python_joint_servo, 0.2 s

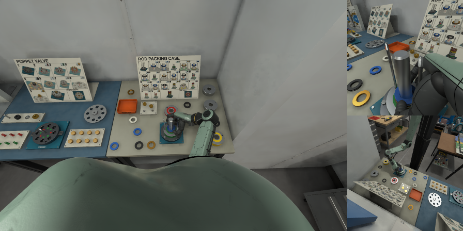R joints -14 10 85 53 -94 -33, 422 289 66, -58 27 -77, 41 91 1, 28, tips 23 24 130, 23 88 131, 8 54 75, -13 51 67. Torso joints 764. Base. Head 34 58. Camera 87 39 880, 44 30 -85, 56 -83 0
arm.servo_j([-0.242, 0.176, 1.485, 0.925, -1.649, -0.581])
arm.gripper.move(0.028)
arm.move_thumb(0.023, 0.024, 0.130)
arm.move_index(0.023, 0.088, 0.131)
arm.move_middle(0.008, 0.054, 0.075)
arm.move_ring(-0.013, 0.051, 0.067)
torso.move(0.764)
base.move(0.000, 0.000, 0.000)
head.move(0.598, 1.010)

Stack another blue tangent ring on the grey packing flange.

arm.servo_j([-0.242, 0.177, 1.484, 0.924, -1.649, -0.581])
arm.gripper.move(0.026)
arm.move_thumb(0.022, 0.023, 0.130)
arm.move_middle(0.008, 0.054, 0.076)
head.move(0.596, 1.010)
